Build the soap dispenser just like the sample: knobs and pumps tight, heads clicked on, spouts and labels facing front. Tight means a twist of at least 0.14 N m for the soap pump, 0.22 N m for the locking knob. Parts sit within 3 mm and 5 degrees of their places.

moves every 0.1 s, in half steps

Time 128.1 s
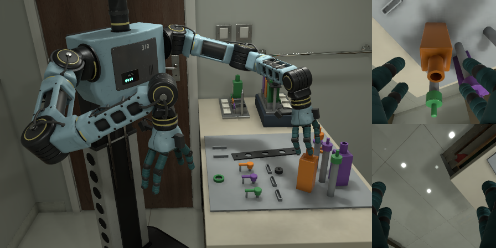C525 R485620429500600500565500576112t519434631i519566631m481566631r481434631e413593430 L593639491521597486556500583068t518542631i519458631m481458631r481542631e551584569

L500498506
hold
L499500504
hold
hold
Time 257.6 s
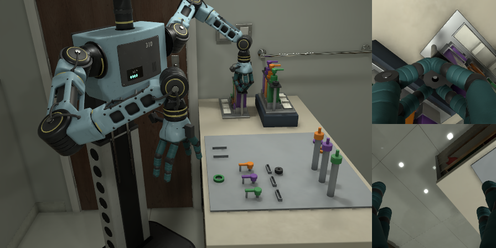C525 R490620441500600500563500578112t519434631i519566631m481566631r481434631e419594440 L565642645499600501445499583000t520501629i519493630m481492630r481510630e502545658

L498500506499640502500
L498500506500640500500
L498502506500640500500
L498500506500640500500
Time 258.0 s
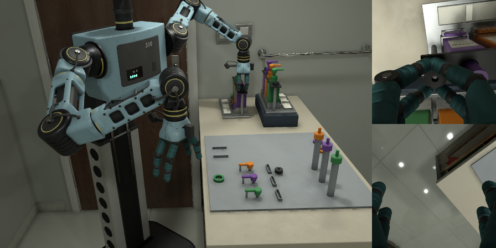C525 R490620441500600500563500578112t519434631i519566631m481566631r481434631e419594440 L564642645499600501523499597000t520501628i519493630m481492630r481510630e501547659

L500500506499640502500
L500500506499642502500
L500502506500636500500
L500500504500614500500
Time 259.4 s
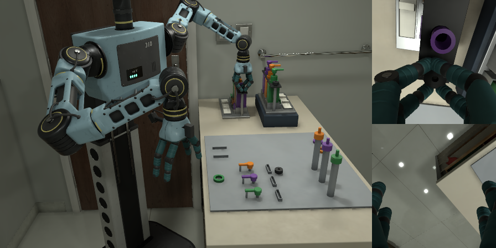C525 R490620441500600500563500578112t519434631i519566631m481566631r481434631e420594440 L564642646500600501599500512000t519501628i519493630m481492630r481510630e500549660

Lt499512502i500494500m500495500r500503500
Lt499514503i500492501m500493501r500505501
Lt499515503m500492501r500505501
Lt499511502i500495501m500494501r500506501
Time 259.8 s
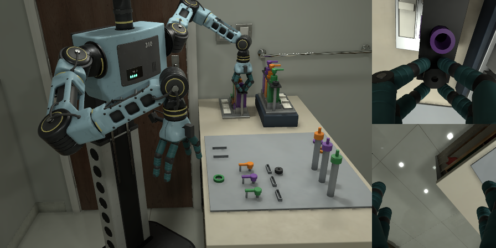C525 R490620441500600500563500578112t519434631i519566631m481566631r481434631e420594440 L564642646500600502599500512011t519514631i519487631m481486631r481514630e500549660

Lt500504500m500498500r500504501
Lt500499500r500501500
L496496500m500501500r500499500
L498492499
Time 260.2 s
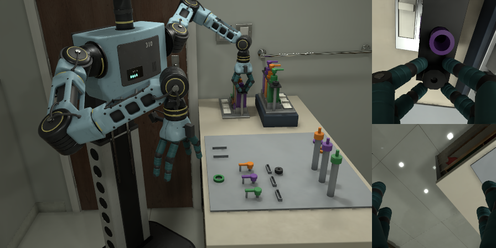C525 R490620441500600500563500578112t519434631i519566631m481566631r481434631e420594440 L564642646500600501599500512016t519517631i519485631m481484631r481517631e500549660

L500488500t500499500
L497484501
L497486501500490500500
L497490501498472499500
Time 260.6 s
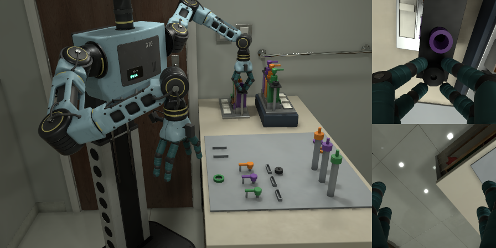C525 R490620441500600500563500578112t519434631i519566631m481566631r481434631e420594440 L564640647500600502599500514015t519516631i519485631m481485631r481516631e499548660

L498496499498446499500
L498498499501422498500
L498498499501400498500
L498498499501382498500
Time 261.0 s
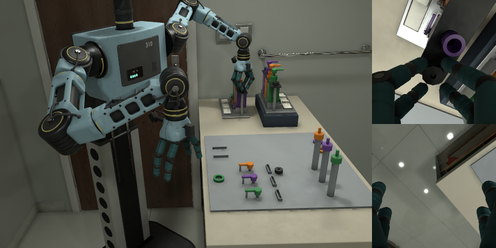C525 R490620441500600500563500578112t519434631i519566631m481566631r481434631e420594440 L564640646500600501586499551015t519516631i519484631m481485631r481516631e499547659

L497498501501368498500
L496498500501362498500
L497498501501360498500
L498498499499360497500
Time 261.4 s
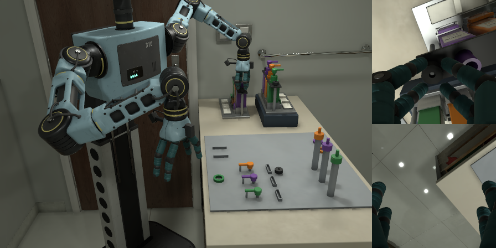C525 R490620441500600500563500578112t519434631i519566631m481566631r481434631e420594440 L564640646500600502525498597015t519516631i519484631m481485631r481516631e500544658

L498498499499360497500
L498498499499360497500e507490494
L496498500501360498500
L496498500501360498500
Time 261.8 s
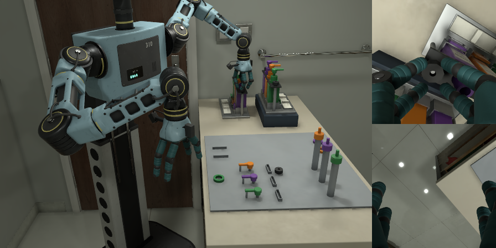C525 R490620441500600500563500578112t519434631i519566631m481566631r481434631e420594440 L565640646500600501446499584015t519516631i519484631m481485631r481516631e502542657

L496498499501360498500
L498498499499360497500
L498498499499358497500
L500498500499358497500
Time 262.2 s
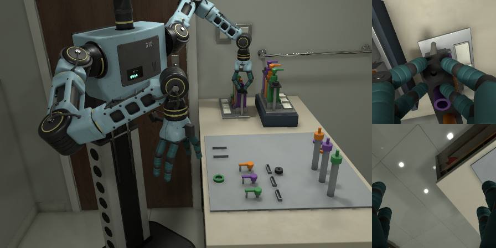C525 R490620441500600500563500578112t519434631i519566631m481566631r481434631e420594440 L565640646500600501404499528015t519516631i519484631m481485631r481516631e503539655

L498498499501360498500
L498498499501360498500
L496498500501360498500
L496498500501360498500
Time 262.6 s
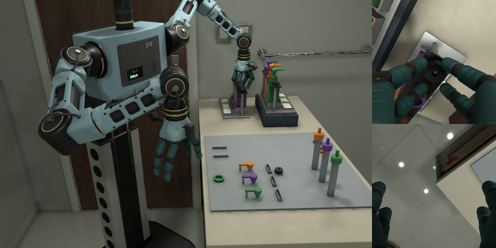C525 R490620441500600500563500578112t519434631i519566631m481566631r481434631e420594440 L565640646499600501420500440015t519516631i519484631m481485631r481515631e506536652

L496500500501360498500
L497498501501360498500
L497498501501360496500
L497498501501360496500
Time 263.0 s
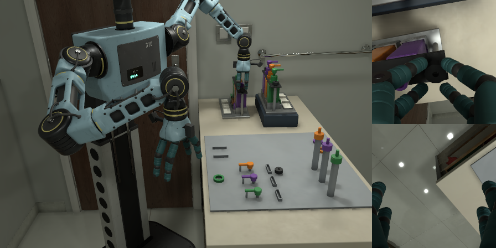C525 R490620441500600500563500578112t519434631i519566631m481566631r481434631e420594440 L564640647499600501489501401015t519516631i519484631m481485631r481515631e509532649

L496498499501360496500
L496498499499360497500
L498498499499374497500
L497500501501400498500
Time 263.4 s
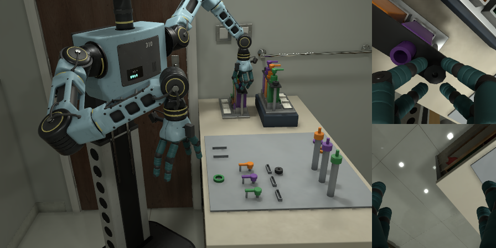C525 R490620441500600500563500578112t519434631i519566631m481566631r481434631e420594440 L564640646500600501564501423015t519516631i519484631m481485631r481515631e512529645

L497500501501432498500
hold
L498498499500486500500
hold
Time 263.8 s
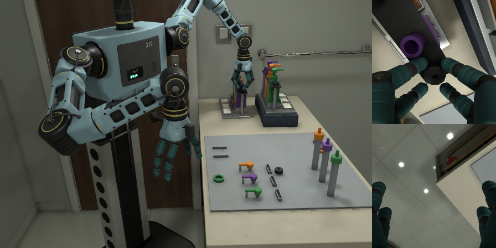C525 R490620441500600500563500578112t519434631i519566631m481566631r481434631e420594440 L564640647500600501584501446015t519516631i519484631m481485631r481515631e514527643

hold
hold
L496502499
L495504496
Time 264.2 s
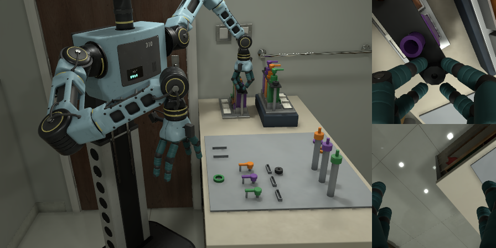C525 R490620441500600500563500578112t519434631i519566631m481566631r481434631e420594440 L564640646500600501584501446015t519516631i519484631m481485631r481515631e514527642

L495508496
L497510497
hold
L498504499
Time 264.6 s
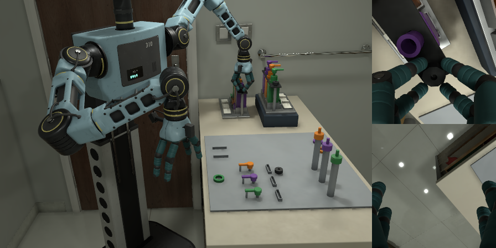C525 R490620441500600500563500578112t519434631i519566631m481566631r481434631e420594440 L564642646500600501584501446015t519516631i519484631m481485631r481515631e515528643

hold
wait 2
Lt500495500i500505500m500505500r500496500
hold
Lt500495500i500505500r500496500
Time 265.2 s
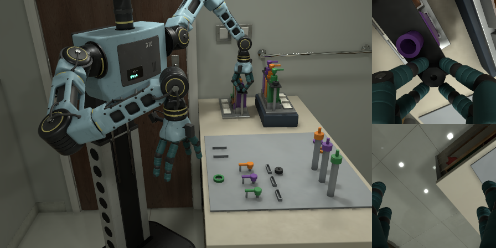C525 R490620441500600500563500578112t519434631i519566631m481566631r481434631e420594440 L564642646500600501584501446011t519514631i519486631m481486631r481514631e515528643

Lt500495500i500501500m500505500r500496500
Lt500495500m500505500r500496500
Lt500494500m500505500r500496500
Lt500494499m500506499r500500501
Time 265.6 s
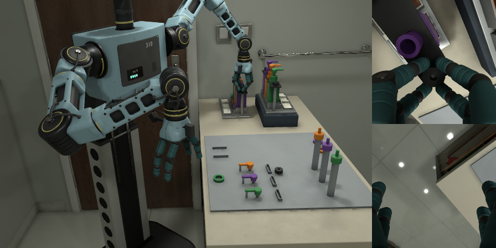C525 R490620441500600500563500578112t519434631i519566631m481566631r481434631e420594440 L564642646500600501584501446006t519509632i519487632m481490632r481510631e515528643

Lt500496498i500506498m500505498r500497499
Lt500494496i500511496m500510495r500492496
Lt500491495i500515494m500514493r500487494
L496498499500502500500r500488494
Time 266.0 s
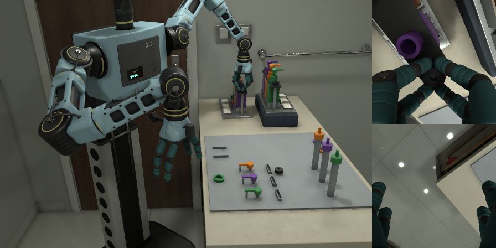C525 R490620441500600500563500578112t519434631i519566631m481566631r481434631e420594440 L564642646500600501584501446001t519508631i519490631m481492631r481508630e515528643

L496498499500518500500
L496498499500538500500
L498498499500564500500
L498498499499584502500
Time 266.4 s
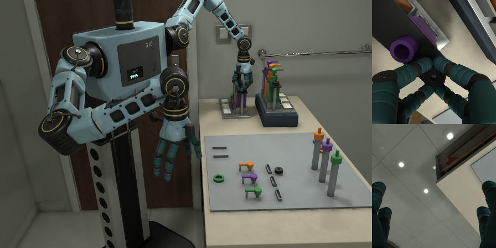C525 R490620441500600500563500578112t519434631i519566631m481566631r481434631e420594440 L564642646500600502573501432000t520506630i519491631m481494630r481508630e514529644

L498500499497600501500
L498500499497608501500
L498500499499612502500
L498500499499612502500
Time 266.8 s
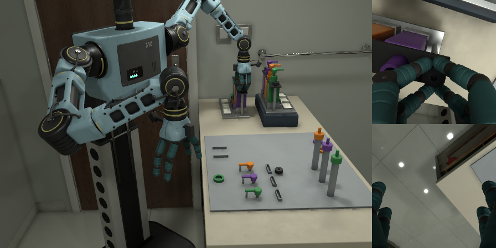C525 R490620441500600500563500578112t519434631i519566631m481566631r481434631e420594440 L564642646499600501513501401000t520506630i519490631m481494630r481508630e511532648

L498500499499612502500
L498502499499612502500
L498500499497612501500
L499500497499612502500
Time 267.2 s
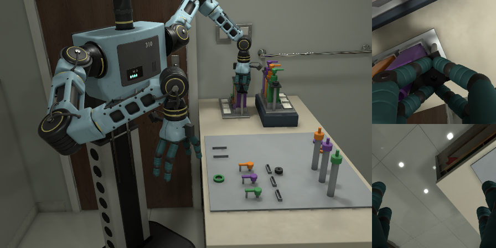C525 R490620441500600500563500578112t519434631i519566631m481566631r481434631e420594440 L564642646499600501450500414000t520506630i519490631m481494630r481507630e509536651

L499500497499614502500
L497500497499614502500
L497500497499612502500
L497500497499612502500
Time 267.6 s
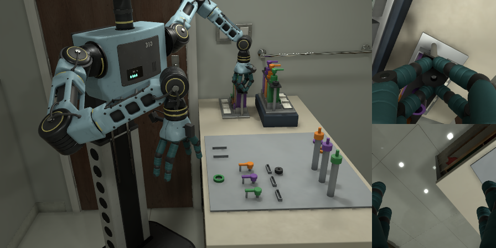C525 R490620441500600500563500578112t519434631i519566631m481566631r481434631e420594440 L564642646499600502407500463000t520505630i519490631m481494630r481507630e507538653

L497500497499612502500
L497500497499614502500
L497500497499614502500
L497500497499612502500
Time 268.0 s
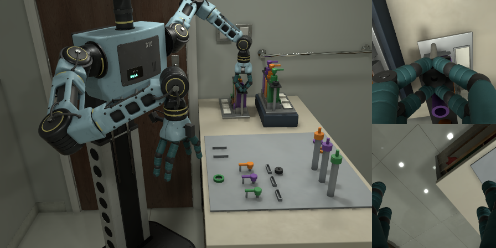C525 R490620441500600500563500578112t519434631i519566631m481566631r481434631e420594440 L565642646499600502404499528000t520505630i519491631m481495630r481508630e505541655

L497500497499612502500
L496500499499612502500
L494498498499612502500
L494500498499612502500
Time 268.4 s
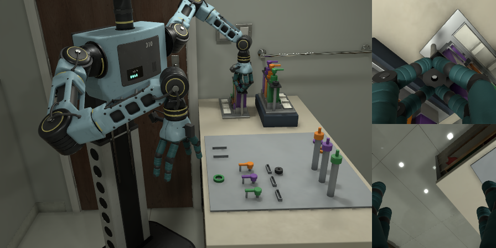C525 R490620441500600500563500578112t519434631i519566631m481566631r481434631e420594440 L565642646499600502435498576000t520505630i519491631m481495630r481508630e503543656

L494500498499614502500
L496500499499614502500
L496500499499612502500
L496498499499612502500
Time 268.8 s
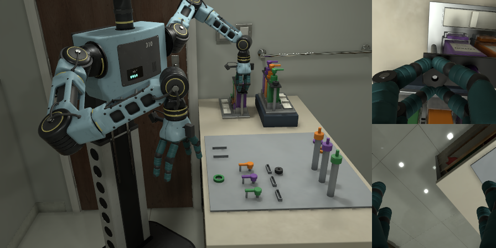C525 R490620441500600500563500578112t519434631i519566631m481566631r481434631e420594440 L564643645499600501495499600000t520505630i519491631m481496629r481507630e502545658

L496500500500612500500
L496498500500614500500t498497499i500508496m500503498r500493497
L496498500500614500500m500502499
L496498500499614502500i500509496m500503499r500492497
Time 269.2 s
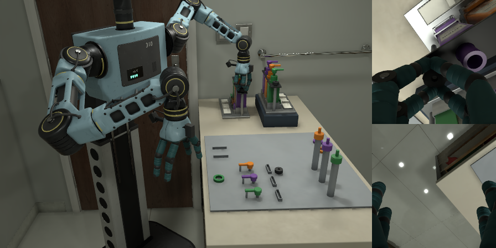C525 R490620441500600500563500578112t519434631i519566631m481566631r481434631e420594440 L564643646500600501564499577000t520501628i519490630m481500628r481508630e501546658

L496500500499614502500t498498499i500511495m500504498r500490496
L497500501500608500500i500512495m500504498r500488495
L498498499500496500500t498500500i500513495r500486494
Lt498500500i500514494m500502499
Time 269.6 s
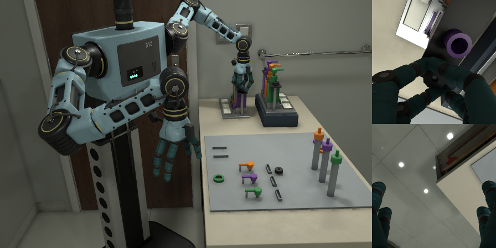C525 R490620441500600500563500578112t519434631i519566631m481566631r481434631e420594440 L564643646500600501590500544000t521498627i519490631m481503626r481510631e501547659

L498498499
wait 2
Lt499498499
Lt499500500i500510496m500501499r500489495
Lt499507502i500502498m500493502r500497498
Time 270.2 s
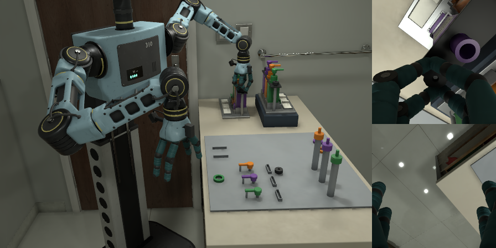C525 R490620441500600500563500578112t519434631i519566631m481566631r481434631e420594440 L564643645499600501579500561000t521501628i519492630m481501627r481508631e501547659

Lt498512503i500496500m500486504r500504500
Lt498514503i500494500m500484504r500506500
Lt498515503i500494501m500483505
Lt498511502i500495501m500486503r500505500
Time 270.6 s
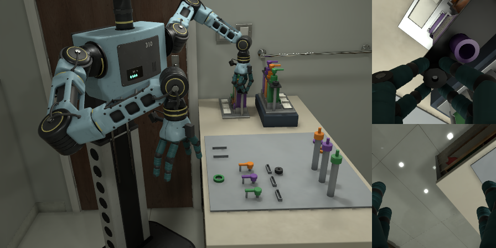C525 R490620441500600500563500578112t519434631i519566631m481566631r481434631e420594440 L564643645499600501579500561010t519513631i519487631m481489630r481513631e501547659

Lt498507501i500498501m500493502
Lt499500500m500499500r500501500
L496494500t500497500i500501500m500502500
L496488500t501496499
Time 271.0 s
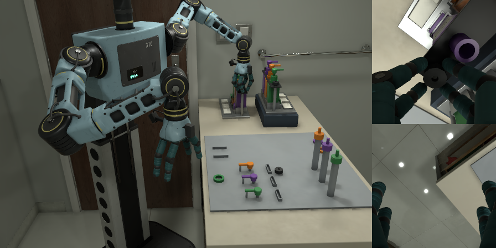C525 R490620441500600500563500578112t519434631i519566631m481566631r481434631e420594440 L564643645499600501580500561016t518517631i519485632m481484631r481515631e501547659

L496480500t501497500m500502500
L497478501
L498480499500486500500t500499500
L498488499500468500500
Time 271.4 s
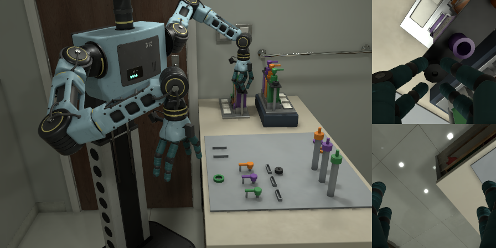C525 R490620441500600500563500578112t519434631i519566631m481566631r481434631e420594440 L564639646499600501577500564013t519515631i519485631m481485631r481515631e500546659

L498494499500442500500
L498498499501420498500
L498498499501398498500
L498498499501382498500
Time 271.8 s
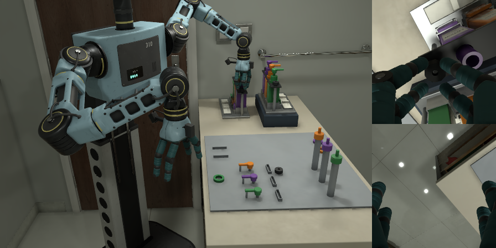C525 R490620441500600500563500578112t519434631i519566631m481566631r481434631e420594440 L564639645499600501539499592013t519514631i519485631m481485631r481515631e500544658

L497498501501370498500
L497498501501364498500
L497498501501362498500
L496498500500362500500
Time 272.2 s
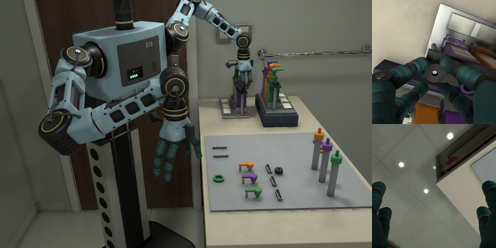C525 R490620441500600500563500578112t519434631i519566631m481566631r481434631e420594440 L564639645499600501462499593013t519514631i519485631m481485631r481515631e502541656

L496498500500362500500
L498498499501364498500
L498498499501364498500
L498500499501364498500
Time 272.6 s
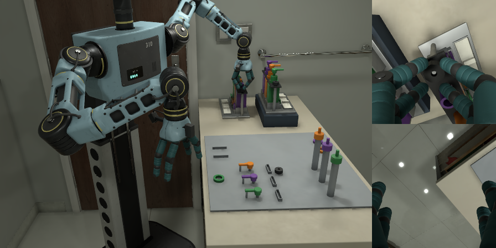C525 R490620441500600500563500578112t519434631i519566631m481566631r481434631e420594440 L564639645499600501407499537013t519514631i519485631m481485631r481515631e504538654

L496500500501362498500
L496498500501362498500
L496498499501380498500
L498498499501408498500
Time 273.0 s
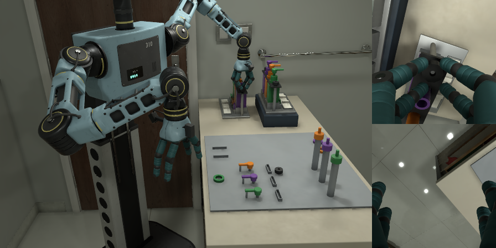C525 R490620441500600500563500578112t519434631i519566631m481566631r481434631e420594440 L564639646499600501407499463013t519514631i519485631m481485631r481515631e506535652

L498498499500442500500
hold
hold
hold
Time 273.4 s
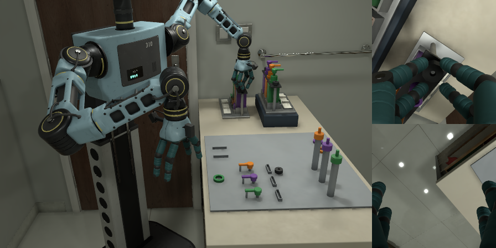C525 R490620441500600500563500578112t519434631i519566631m481566631r481434631e420594440 L564639646499600500415499447013t519514631i519485631m481485631r481515631e507534651

hold
L500498496499502497500t500508500i500492500m500492500r500508500
L503498493499504497500t500514500i500487500m500487500r500513500
L504498489499506497500
L508498486499510497500
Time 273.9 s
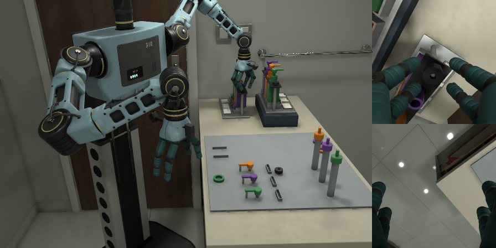C525 R490620441500600500563500578112t519434631i519566631m481566631r481434631e420594440 L565639644500600500414500449036t519527631i519475632m481474632r481526631e507534651

L509500484499510497500
L509504484499510497500
L504510489
L500514494500504500500
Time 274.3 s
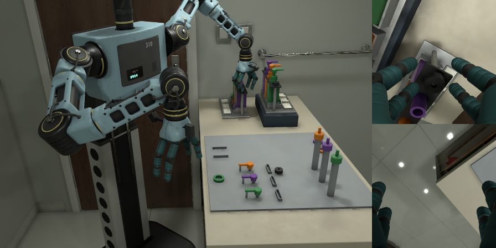C525 R490620441500600500563500578112t519434631i519566631m481566631r481434631e420594440 L567640642501600499412500453040t519528631i519473631m481472631r481528631e508535651

L499514497
L496512499500502500500
L496508499
hold
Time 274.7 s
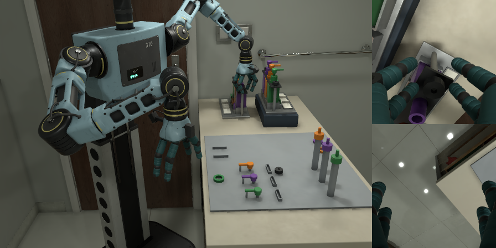C525 R490620441500600500563500578112t519434631i519566631m481566631r481434631e420594440 L567642642500600499411500454040t519528631i519472631m481472631r481528631e509537651

hold
hold
Lt500495500i500506500m500506500r500495500
hold
Lt500495500i500506500r500495500
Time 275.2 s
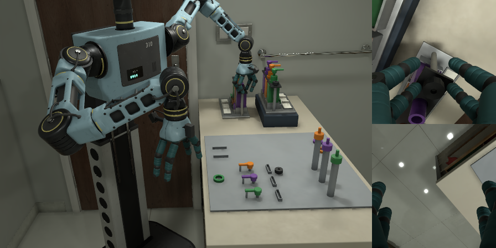C525 R490620441500600500563500578112t519434631i519566631m481566631r481434631e420594440 L567642642501600499411500454033t519525631i519476631m481476631r481525631e509537651

Lt500495500i500506500m500506500r500495500
Lt500495500i500506500m500506500r500495500
Lt500495500i500506500m500501500r500495500
Lt500495500i500506500r500500499
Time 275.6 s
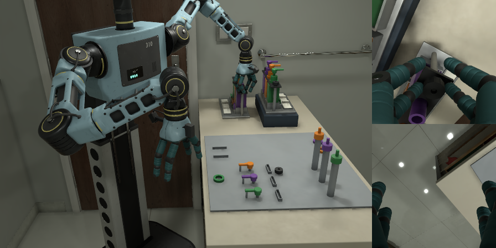C525 R490620441500600500563500578112t519434631i519566631m481566631r481434631e420594440 L567642642501600499411500454019t519519631i519483631m481478632r481522632e509537651

Lt500495500i500506500r500500499
Lt500495500i500506500m500501499
Lt500495500i500506500
Lt500495500i500506499r500501500
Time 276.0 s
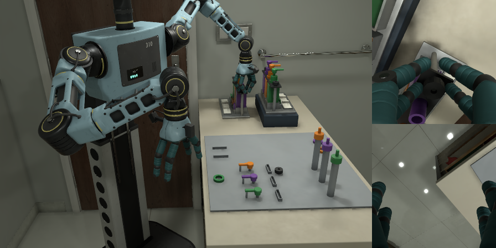C525 R490620441500600500563500578112t519434631i519566631m481566631r481434631e420594440 L567642642501600499411500454007t519513631i519490631m481478631r481522631e509537651

Lt500495500i500506499
Lt500495500i500505500
Lt500495500
Lt500498500i500501500m500502500r500499500
Lt500494497i500509495m500511497r500490498
